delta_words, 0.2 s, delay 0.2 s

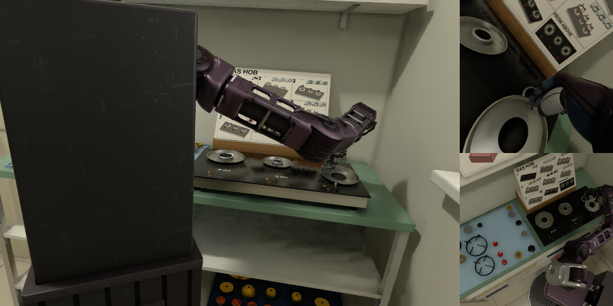R 357 332 897, 1 100 -6, -9 6 99, 0, tips 13 36 104, 20 46 105, 5 46 105, -8 34 53, -18 33 48. Base. Camera 417, 2 33 94, 100 -6 0

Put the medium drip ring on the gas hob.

R up 8 away 5 tipaway 3t502515493i498492497m500492496r500500497l500500497 B500500500
